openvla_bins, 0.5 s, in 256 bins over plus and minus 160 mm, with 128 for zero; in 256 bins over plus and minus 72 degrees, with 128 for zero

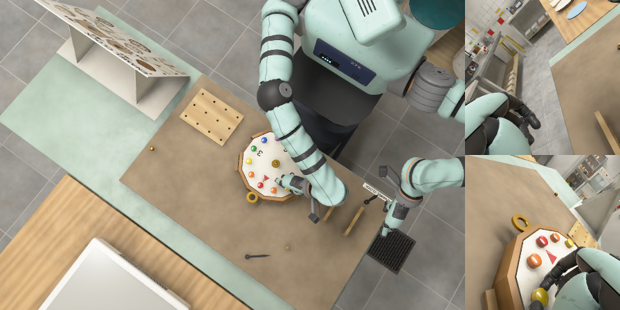R 166 100 1261, -1 25 97, -86 -50 11, 7, tips 15 25 90, 15 52 92, 6 38 52. L 412 178 1144, -1 25 97, 27 -93 24, 24, tips 14 -14 90, 13 -65 92, 5 -36 62. Base. Camera 1289, 1 -24 -97

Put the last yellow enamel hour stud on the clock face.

128 128 128 128 128 128 48 127 125 128 127 133 128 128 127 132 128 128 128 128 128 128 79 128 128 128 128 128 128 128 128 128 128 128 128
